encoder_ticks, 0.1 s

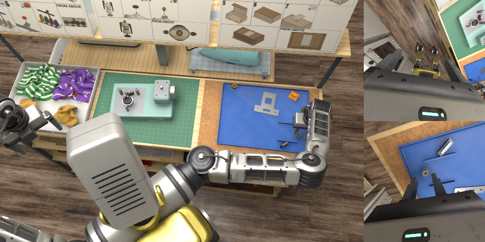R joints 80 137 -108 83 -79 66 -11, -22 -675 47, 1 0 -100, 72 70 0, 37. L joints 126 29 -83 85 -57 114 -114, 386 118 422, 0 0 -100, 0 -100 0, 110. Torso joints 445. Base. Camera -152 -64 1236, 36 -20 -91, -60 -80 -7
2960,3602,818,2992,1151,2801,1919,37,3487,2373,1099,3021,1395,3350,753,110,445,0,0,2048

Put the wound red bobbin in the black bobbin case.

2963,3602,811,2995,1149,2795,1922,37,3487,2373,1099,3021,1395,3350,753,110,445,0,0,2048
